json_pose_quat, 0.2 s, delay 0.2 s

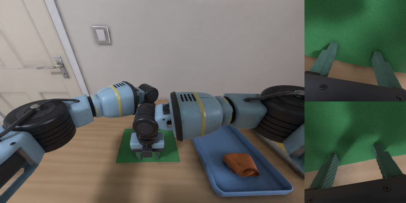R 479 17 774, 6 0 -100, 2 -100 0, 60. L 616 19 774, -5 0 -100, -2 100 0, 60. Base. Head 0 32. Camera 247 0 1179, 85 0 -53, 0 -100 0
{"right": {"position": [0.479, 0.017, 0.774], "rotation": [0.001, -1.000, -0.010, -0.028], "gripper": 0.060}, "left": {"position": [0.616, 0.019, 0.774], "rotation": [0.026, 0.011, -1.000, 0.001], "gripper": 0.060}, "base": [0.000, 0.000, 0.000], "head": [0.000, 0.559]}

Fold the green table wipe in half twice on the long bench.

{"right": {"position": [0.479, 0.016, 0.768], "gripper": 0.051}, "left": {"position": [0.616, 0.019, 0.770], "rotation": [0.029, 0.010, -1.000, 0.001], "gripper": 0.051}}
